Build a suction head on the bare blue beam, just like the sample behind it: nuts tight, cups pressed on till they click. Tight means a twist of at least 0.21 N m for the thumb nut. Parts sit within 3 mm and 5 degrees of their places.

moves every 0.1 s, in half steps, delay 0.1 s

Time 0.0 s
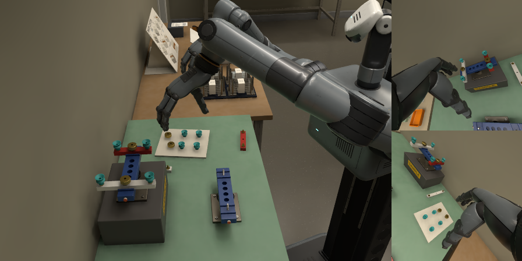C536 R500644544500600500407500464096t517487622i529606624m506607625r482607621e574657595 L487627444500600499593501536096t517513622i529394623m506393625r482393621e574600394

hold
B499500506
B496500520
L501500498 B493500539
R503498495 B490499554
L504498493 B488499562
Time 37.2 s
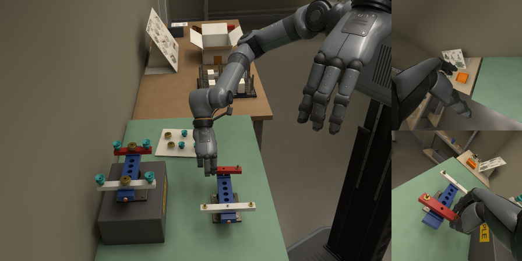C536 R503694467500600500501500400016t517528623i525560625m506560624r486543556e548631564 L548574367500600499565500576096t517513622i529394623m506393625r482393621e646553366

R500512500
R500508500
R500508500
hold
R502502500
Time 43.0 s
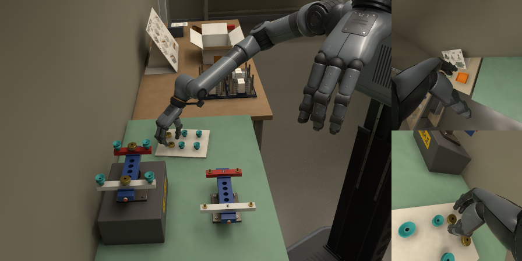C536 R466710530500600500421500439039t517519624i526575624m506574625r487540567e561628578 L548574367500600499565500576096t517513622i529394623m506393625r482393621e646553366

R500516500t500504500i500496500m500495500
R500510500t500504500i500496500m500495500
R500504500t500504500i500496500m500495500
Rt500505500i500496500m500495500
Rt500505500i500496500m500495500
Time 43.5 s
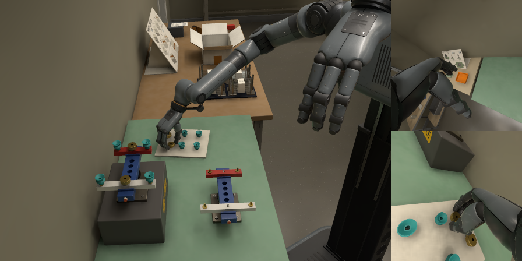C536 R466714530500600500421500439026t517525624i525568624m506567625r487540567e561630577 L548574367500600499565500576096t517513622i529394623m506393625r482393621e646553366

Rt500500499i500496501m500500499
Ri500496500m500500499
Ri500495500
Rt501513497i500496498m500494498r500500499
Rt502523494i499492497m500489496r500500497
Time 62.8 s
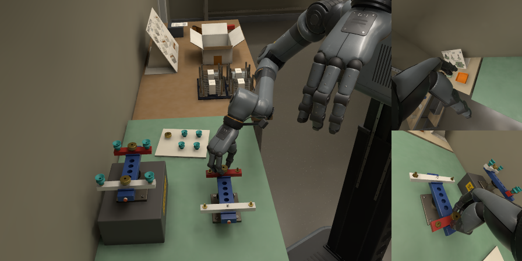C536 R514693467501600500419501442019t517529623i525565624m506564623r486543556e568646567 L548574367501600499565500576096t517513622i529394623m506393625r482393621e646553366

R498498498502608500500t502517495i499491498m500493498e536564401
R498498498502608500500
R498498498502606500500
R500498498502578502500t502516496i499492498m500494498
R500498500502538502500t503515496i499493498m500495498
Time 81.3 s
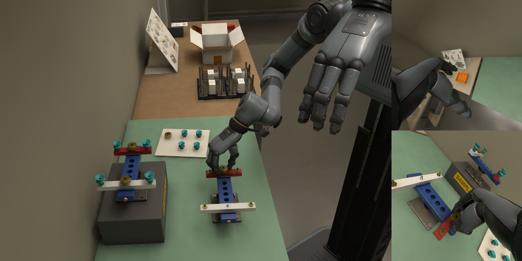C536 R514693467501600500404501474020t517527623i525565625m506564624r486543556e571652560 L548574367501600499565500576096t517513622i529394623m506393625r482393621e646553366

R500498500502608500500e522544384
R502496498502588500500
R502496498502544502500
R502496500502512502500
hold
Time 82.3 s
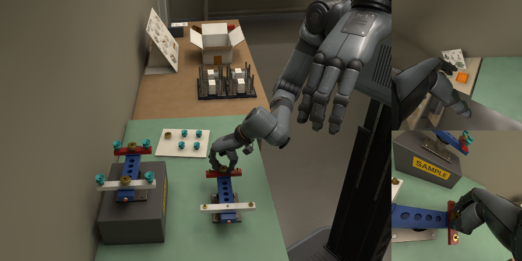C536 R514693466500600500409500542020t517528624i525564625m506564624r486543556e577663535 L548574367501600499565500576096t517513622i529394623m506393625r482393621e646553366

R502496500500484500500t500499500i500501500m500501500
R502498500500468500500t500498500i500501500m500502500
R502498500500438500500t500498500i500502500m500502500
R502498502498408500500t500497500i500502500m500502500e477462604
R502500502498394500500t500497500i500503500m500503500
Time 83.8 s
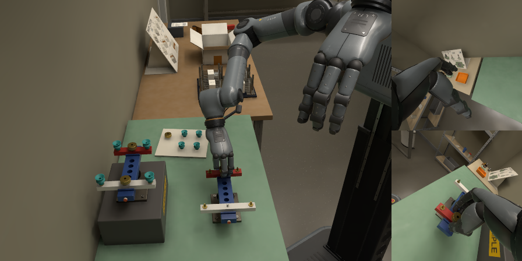C536 R514694468499600501525501403031t517523624i526570625m506570624r487540567e545621568 L548574367500600499565501576096t517513622i529394623m506393625r482393621e646553366

R498498498500396498500
R498498500500392498500
R498498500500392500500
R500500500502394500500
R500498500502398500500
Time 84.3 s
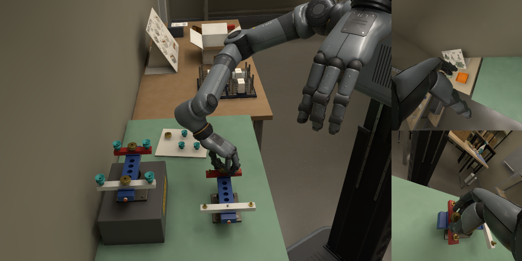C536 R513693468499600499594500466031t517523624i526570625m506570624r487540567e535623548 L548574367501600499565500576096t517513622i529394623m506393625r482393621e646553366

R500498500502416500500
R498498500502450500500
R498498500502480500500
hold
R500500502500498500500
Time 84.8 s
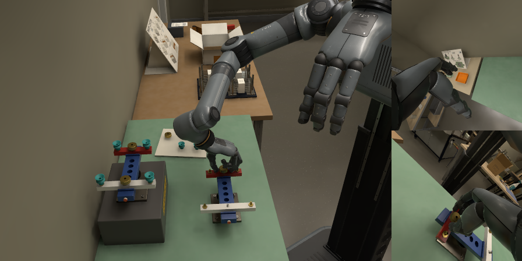C536 R513693468500600500599500517031t517523624i526570625m506570624r487540567e531624534 L548574366500600499565500576096t517513622i529394623m506393625r482393621e646553366

hold
hold
hold
Rt500505500i499494500m500496500
R500500502500502500500m500495500
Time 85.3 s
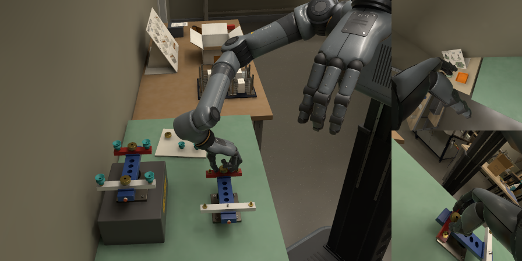C536 R513693468500600500598500518031t517523624i526570625m506570624r487540567e531624534 L548574367500600499565500576096t517513622i529394623m506393625r482393621e646553366

Rt500505500i499494500m500495500
R502500502500504500500t500502499i500498499m500500499
Rt501509498i500496499m500498499r500500498
R500500500500510500500t501514496i500494498m500496498r500500497
R502500500500542500500t502515496i499493498m500495498e504496532
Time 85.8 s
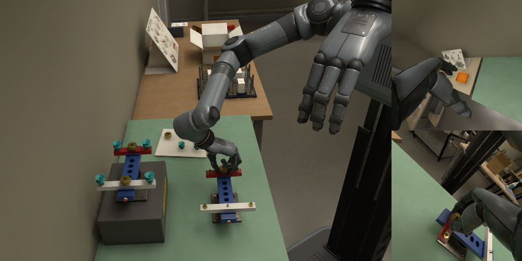C536 R513693468500600500599500515021t517526623i525563625m506565624r487540566e531624534 L548574367501600499565500576096t517513622i529394623m506393625r482393621e646553366

R504498501500576500500t502515496m500495498r500500497
R504498501500592500500t502516496i499492498m500493498r500500497
R504498501500596500500i499492498
R502498500500596500500t502518495i499491497m500492498r500500497
R502500500500596500500t503518495m500492497
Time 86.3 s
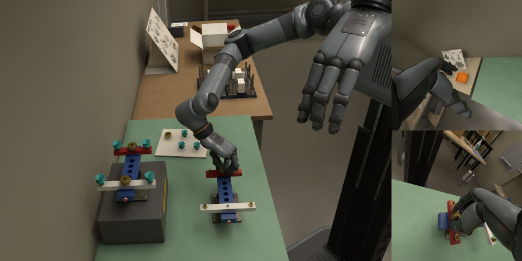C536 R514693468500600500583501444019t516528623i525562625m506565624r487540561e535623549 L548574367501600499565500576096t517513622i529394623m506393625r482393621e646553366

R502500500500596500500t503517495r500500497e533480574
R502498500500596500500t503515496i499492498m500493498r500501497
R500500500500594500500t503514496i499493498
R500498500498588500500t503513497m500494498e550522546
R502496500498556500500r500501499
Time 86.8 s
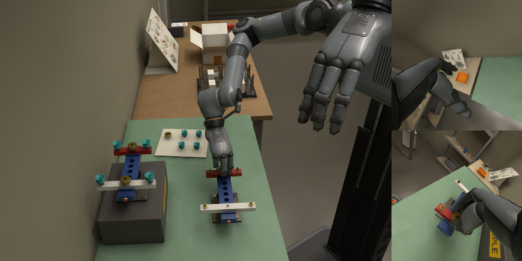C536 R514693468500600501509501400019t516528623i525563625m506565624r487541557e544620567 L548574366501600499565500576096t517513622i529394623m506393625r482393621e646553366

R500496500498522500500t502512497
R500498500t502511497i499493498r500501499
Rt502510497r500501500
R500498502500504502500t502513497m500493497
R500498502500532502500t503522493i499488496m500488495r500500501
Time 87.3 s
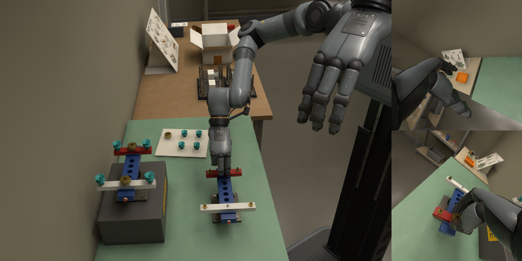C536 R514693467501600500491500400019t516528623i525563625m506566624r486543556e549624571 L548574367501600499565500576096t517513622i529394623m506393625r482393621e646553366

R498498500502564500500t504528489i499485494m500485493
R498498500502582500500e566580498
R498496500500586502500t504529489i499483494m500484493
R496496502500586502500t504528489r500500499
R496496502500584500500
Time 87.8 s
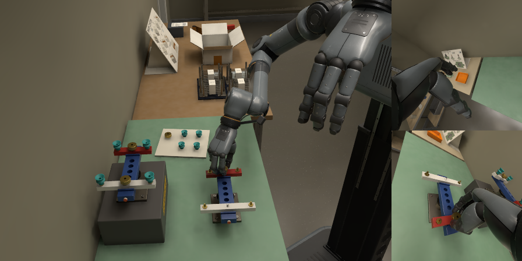C536 R514694467501600500434500425018t517530623i525563625m506565624r486543557e562639570 L548574366501600499565500576096t517513622i529394623m506393625r482393621e646553366

R496496502502572502500
R498496502502556502500
R498496502502548500500
R499496504502546500500
R499496504502546500500
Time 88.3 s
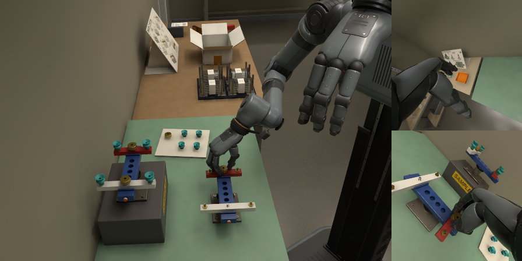C536 R514694466501600500403501474018t515529623i525562624m506565624r486543556e573654558 L548574366501600499565500576096t517513622i529394623m506393625r482393621e646553366

R499496504502548500500
R499496504502548500500e506520453
R498496502502544500500t508529489i499485494
R500496504502530500500
R500496504t511529489
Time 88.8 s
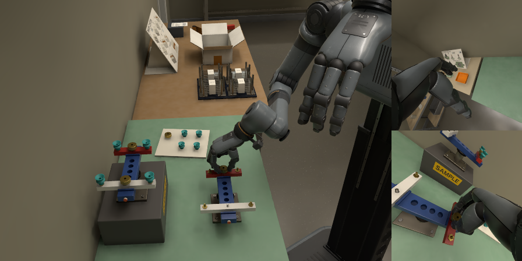C536 R514693466500600500401500515017t512529623i525561624m506565624r486543556e576660545 L548574366501600499565500576096t517513622i529394623m506393625r482393621e646553366

hold
hold
R500498504500520500500
R500498504500536500500
R500498504502526500500
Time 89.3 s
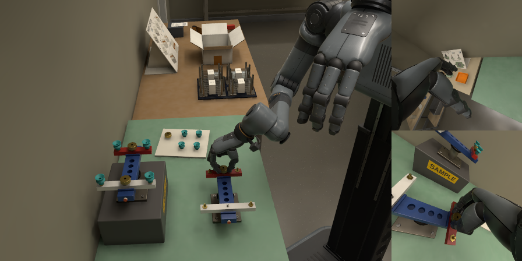C536 R514693466500600499404500526017t514529623i525561624m506565624r486543556e577661542 L548574367501600499565500576096t517513622i529394623m506393625r482393621e646553366

R500498504502510500500
Rt512530489i499486495
hold
R500496504500504500500
R500498502500522498500
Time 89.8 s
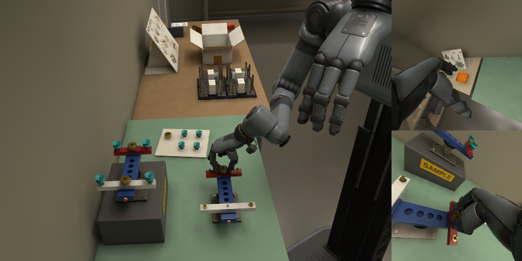C536 R514693466500600500406500534018t514529623i525561624m506565624r486543556e577662538 L548574366501600499565500576096t517513622i529394623m506393625r482393621e646553366

R500498502502536498500
R500498504502526500500
R505498505502510500500t503527489m500483492
Rt497520492m500482492
Rt494517493
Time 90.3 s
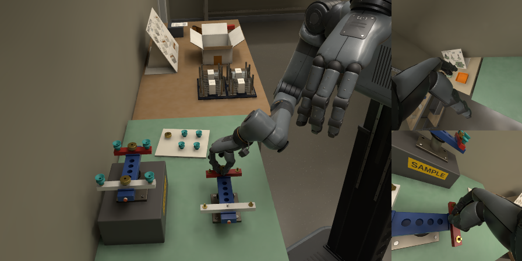C536 R513693465500600500413500550006t526538621i524557623m506565624r486543556e578663532 L547574366501600499565500576096t517513622i529394623m506393625r482393621e646553366

R507496505t495513495i499492497m500486494
Rt498505498i500497499m500495498
Rt501500500i500501500m500501500
Rt501500500i500502500m500501500
Rt500499500i500502500m500502500
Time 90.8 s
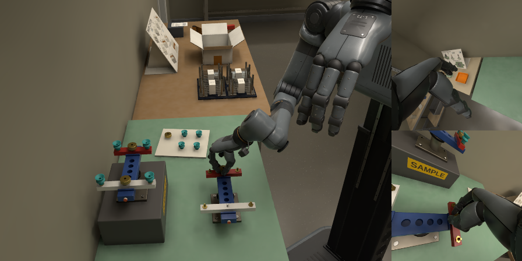C536 R513693465500600500414500550009t527536622i525559624m506566624r486543556e578663531 L547574366501600499565500576096t517513622i529394623m506393625r482393621e646553366

Rt499498500i500501500m500502500
Rt497493500i501506500m500505500r500499502
Rt493483501i501515500m500511500r500499505
Rt491479501i502518500r500498507
Rt489482500i501513500m500505500r500498506
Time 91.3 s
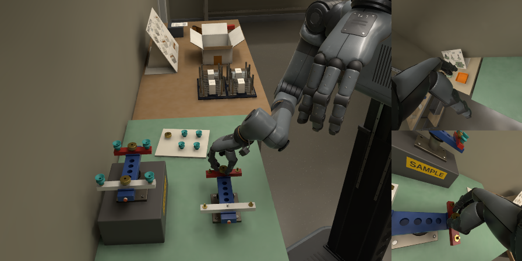C536 R514693466500600500414500551031t523525623i526570624m506575624r487542559e578663531 L548574367501600499566500576096t517513622i529394623m506393625r482393621e646553366

Rt495494500i500503500r500499505
Rt498501500m500499500r500500504 L500500498
hold
hold
R500498500t500501500
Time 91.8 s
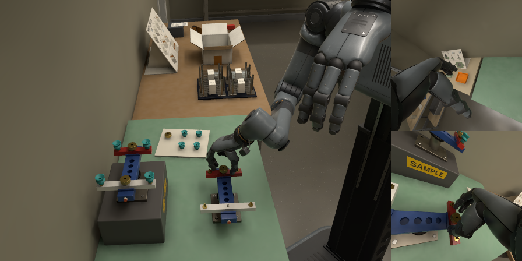C536 R514693466500600500413500550044t517516623i526577624m506577624r487540566e578663532 L548574367501600499566500576096t517513622i529394623m506393625r482393621e646553366

hold
R500496500
R500490500
R499480504500498500500e491496505
R490470517500492500500e487494522 L500500502
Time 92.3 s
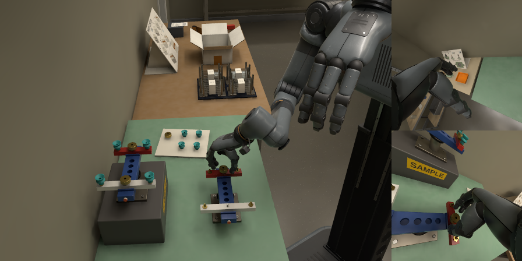C536 R514691466500600500413500550044t517516623i526577624m506577624r487540567e578663531 L548574366500600499565500576096t517513622i529394623m506393625r482393621e646553366

R478464537500484500500
R463468561500480500500
R451478579500478500500
R444490589500478500500e498478581
R441498592500480500500e502472584
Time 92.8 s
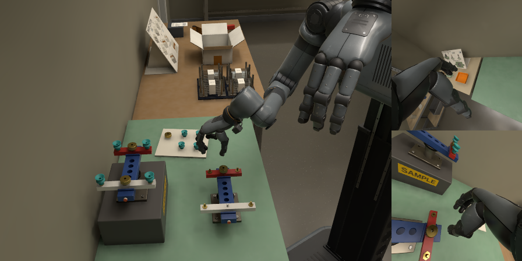C536 R504684480500600500406500535044t517516623i526577624m506577624r487540567e575660543 L548574367500600499565500576096t517513622i529394623m506393625r482393621e646553366

R441504592500480502500e508470578
R443508592500478502500e513468573
R443514592500478502500e512466567
R443516590500480502500e509464559
R443520592500480500500
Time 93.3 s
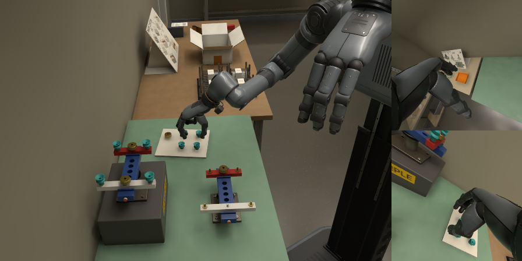C536 R488686506500600501401500515044t517516623i526577624m506577624r487540567e577652564 L548574367500600499565500576096t517513622i529394623m506393625r482393621e646553366

R443524592500478500500
R443528590500478502500
R443530590498480502500
R444536587498482500500
R448540583500482500500
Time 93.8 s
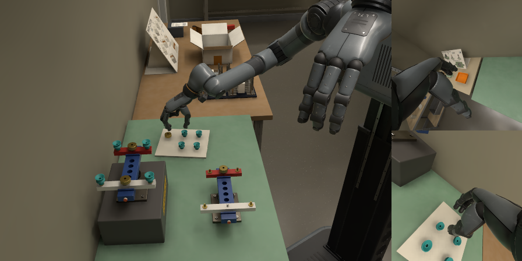C536 R473693530500600500400500495044t517516623i526577624m506577624r487540567e577643575 L548574367500600499565500576096t517513622i529394623m506393625r482393621e646553366

R454544572
R463544559
R476538537500500502500
R488530520
R497518506
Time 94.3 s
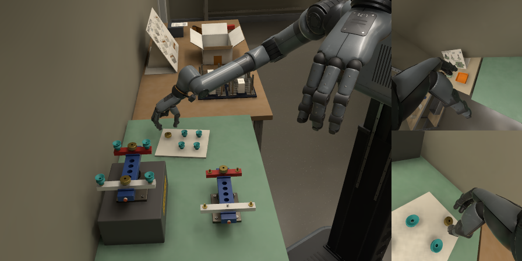C536 R463704546500600500401500489044t517516623i526577624m506577624r487540567e572639576 L548574367500600499565500576096t517513622i529394623m506393625r482393621e646553366

R500508500
R502504500
hold
hold
R500500500
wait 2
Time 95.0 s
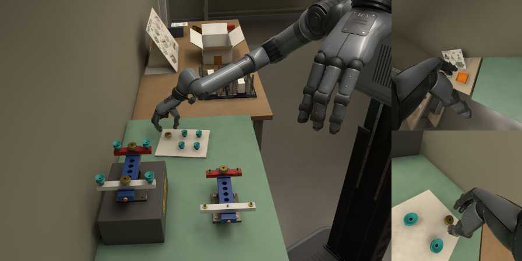C536 R463706547500600500401500489044t517516623i526577624m506577624r487540567e572640575 L548574367500600499565500576096t517513622i529394623m506393625r482393621e646553366

R502516498t500505500i500496500m500495500
R501534496
R501534496i500496500m500495500
R500526498t500503500i500496500m500495500
R500518500t500503500i500496500m500495500
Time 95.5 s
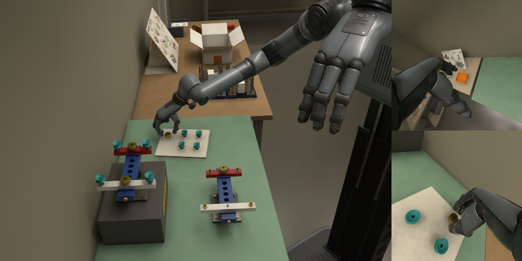C536 R463712546500600500401500489035t517521623i526573624m506572624r487540567e572642573 L548574367500600499565500576096t517513622i529394623m506393625r482393621e646553366

R500510500t500503500i500496500m500495500
Rt500503500i500496500m500495500
R500502500t500503500i500496500m500495500
Rt500504500i500496500m500495500
Rt500504500i500496500m500495500
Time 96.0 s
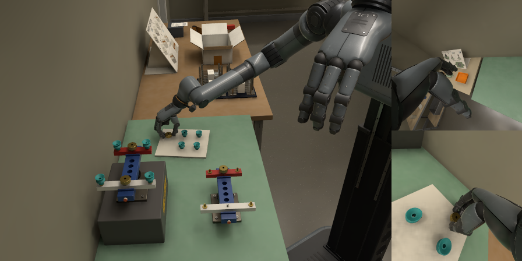C536 R463714546500600500401500489024t517525623i525566624m506564625r487540567e571643572 L548574367500600499565500576096t517513622i529394623m506393625r482393621e646553366

Rt500499500i500496500m500501500
Ri500496500
Rt500502500i500501500m500498499
Rt501513498i500497499m500492498r500500499
Rt502517496i500495498m500491497r500500497
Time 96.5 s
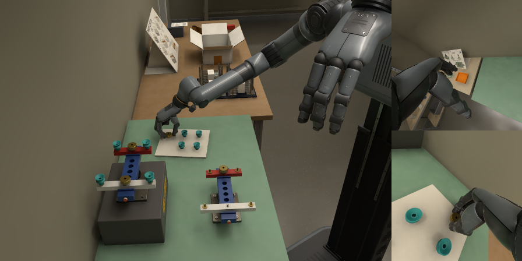C536 R463714546500600500401500489022t517524624i525563625m506563625r487540567e571643572 L548574367500600499565500576096t517513622i529394623m506393625r482393621e646553366

R502492498500494500500t502517496i499493498m500492497
R503482494500484500500t502519495i499492498m500490496r500500497
R508468483500462500500t502521493i499490497m500488495r500500497
R516458468500440500500r500500497
R522452449500428500500t502524492i499488496m500487494r500500497
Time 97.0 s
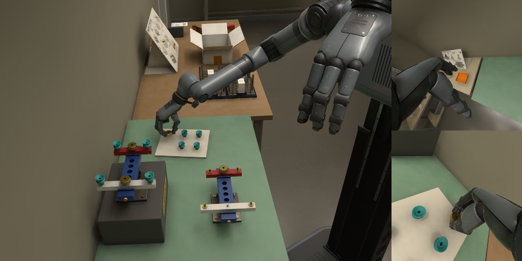C536 R464709543500600501405500469018t517528623i525563624m506563625r487541562e571639576 L548574367501600499565500576096t517513622i529394623m506393625r482393621e646553366

R528452436498424498500t502527490i499487495m500485493r500500497
R531456428498424498500t503529489i499486494m500484492 L500500498
R533460423500424500500i499486495m500484493r500501497
R535464423500424500500
R535466421498424498500
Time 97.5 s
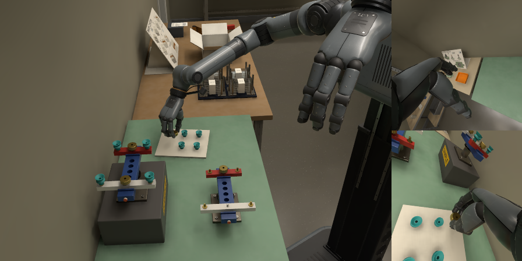C536 R472698526499600501447501415018t516528623i525562624m506562625r487541558e562624581 L548574367500600499565500576096t517513622i529394623m506393625r482393621e646553366

R535470421498424498500r500501499
R535472421498424498500
R534474419500424498500
R534476419500426498500
R536478419500424500500
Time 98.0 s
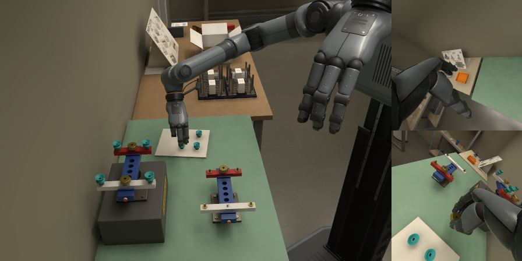C536 R481691505500600500515500401018t516528623i525563624m506563625r486542556e551626572 L548574367501600499565501576096t517513622i529394623m506393625r482393621e646553366

R536478419500424500500
R536480417500426500500
R536482417500426498500
R536484419500424498500
R534484419500426500500
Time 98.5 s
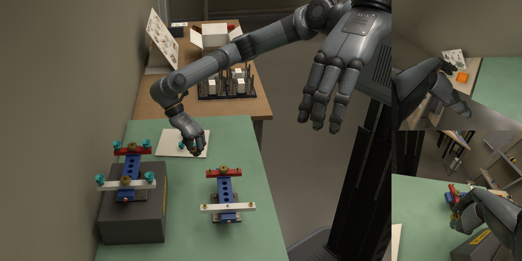C536 R491686483500600500576500435018t516528623i525563624m506563625r486542556e539628552 L548574367501600499565501576096t517513622i529394623m506393625r482393621e646553366

R536486419500426500500
R536486419500426500500e474486402
R538488419500426500500e470464405
R538490419500426500500e472446405
R538494419500426500500e481440398
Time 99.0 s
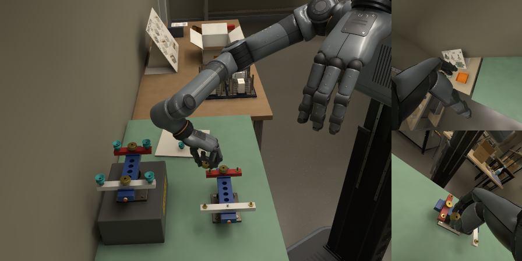C536 R500682460500600500600500500018t516528623i525563624m506563625r486542556e530624527 L548574367501600499565500576096t517513622i529394623m506393625r482393621e646553366

R538496419500428500500e495444392
R536498419498438500500e511466396
R537502421498450500500e526486404
R536510429500472500500e534496413
R529516440500492502500
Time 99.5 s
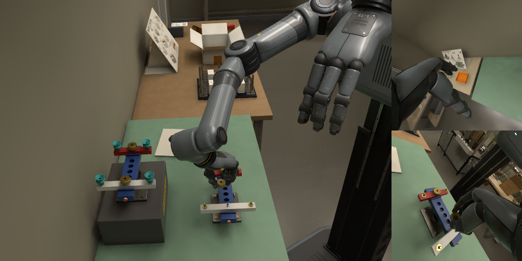C536 R510682438501600500584499554018t516528623i525563624m506563625r486542556e531613498 L548574366501600499565500576096t517513622i529394623m506393625r482393621e646553366

R519522459
R511524476
R505522489
R502518498
R500512500
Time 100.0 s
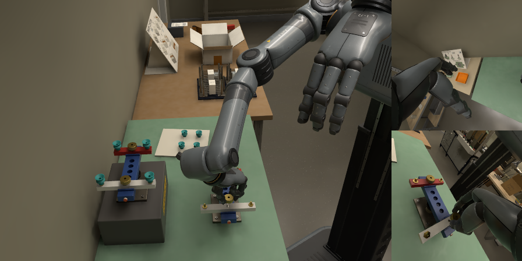C536 R514688430500600500583500555018t516528623i525563624m506563625r486542556e538614485 L548574367501600499565500576096t517513622i529394623m506393625r482393621e646553366

Rm500483491r500501500
R500500500
hold
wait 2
R500500500
hold
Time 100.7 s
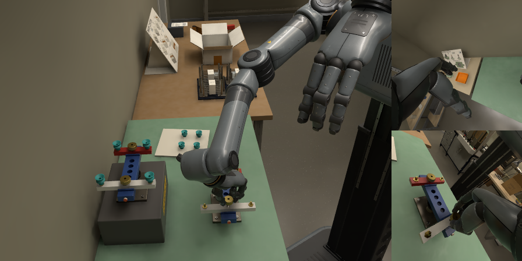C536 R513689430500600500583500555017t517528623i525562624m506562624r486543556e539615484 L548574367501600499565500576096t517513622i529394623m506393625r482393621e646553366

hold
R498498500
R494498501
R496502500
R500506500
R502506502
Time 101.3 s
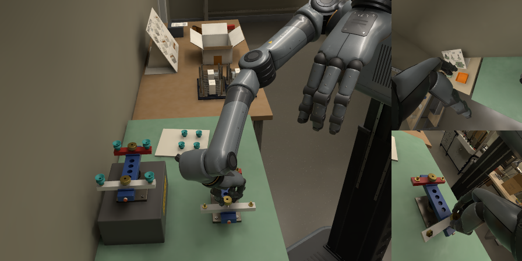C536 R513689430500600500583500555017t517528623i525562624m506562624r486543556e540615483 L548574367501600499565500576096t517513622i529394623m506393625r482393621e646553366

R502504502
R502504502
R504506500
R502508500
R500508500
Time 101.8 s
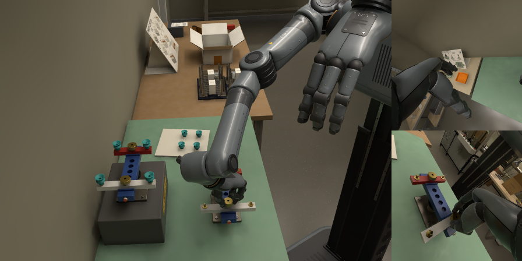C536 R513691430500600500583500555018t517528623i525562624m506562624r486543556e540616483 L548574367501600499565500576096t517513622i529394623m506393625r482393621e646553366

hold
hold
hold
hold
R500504500500542498500
R500502500500586500500
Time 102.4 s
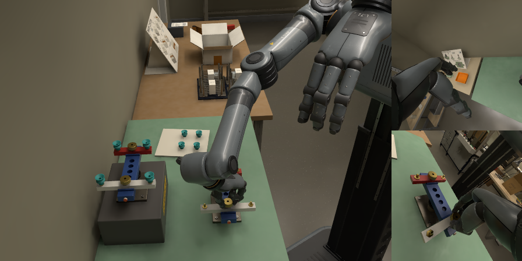C536 R513691430500600500583500555017t517528623i525562624m506562624r486543556e541616482 L548574367500600499565500576096t517513622i529394623m506393625r482393621e646553366

R500500500500604500500e448516603
R500500502500606498500m500485493
R500500502500606498500
R500500500500606498500e479518624
R500500500500606498500
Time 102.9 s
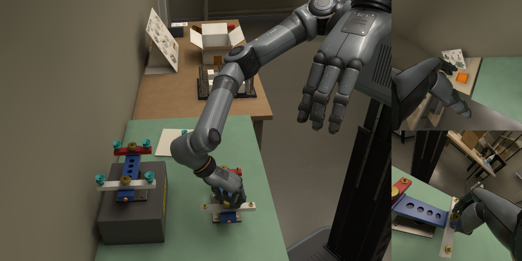C536 R513692430499600501595501469017t516528623i525562624m506562624r486543556e531621508 L548574367500600499565500576096t517513622i529394623m506393625r482393621e646553366

R500500502500606498500
R500500502500602500500
R500500502500596500500
R502500502500590498500e524528562
R502500502498588498500
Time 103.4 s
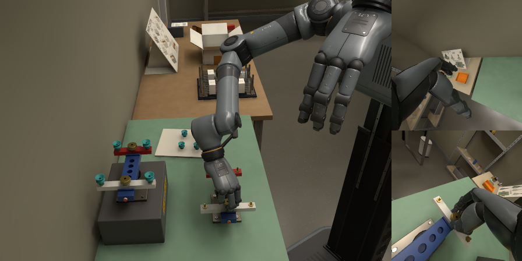C536 R514692430500600501530502405018t516528623i525562624m506562624r486543556e530622534 L548574367500600499565500576096t517513622i529394623m506393625r482393621e646553366

R502500500498590500500
R502500500500598500500
R500498500500604500500
R500498500500606502500
R500500500502608502500
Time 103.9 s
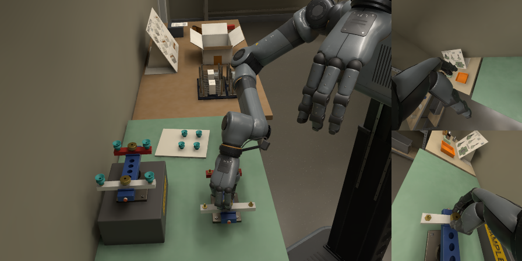C536 R514692430501600500446501416018t516528623i525562624m506563624r486543556e542639539 L548574367501600499565500576096t517513622i529394623m506393625r482393621e646553366

R500498500502606500500
R500498500502604500500
R500498500502602500500e539528407
R502498500502584502500
R502498500502550502500
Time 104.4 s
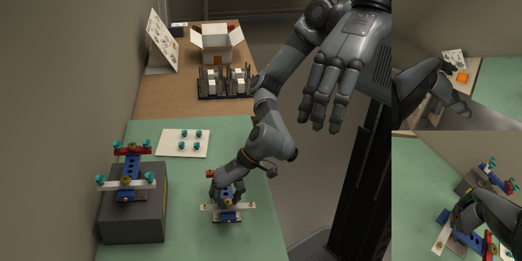C536 R514692429501600499400501498018t516528623i525562624m506563624r486543556e555653520 L548574367501600499565500576096t517513622i529394623m506393625r482393621e646553366

R502498500502520500500
hold
R502498500500502500500t505528489m500483492
L502500500
hold
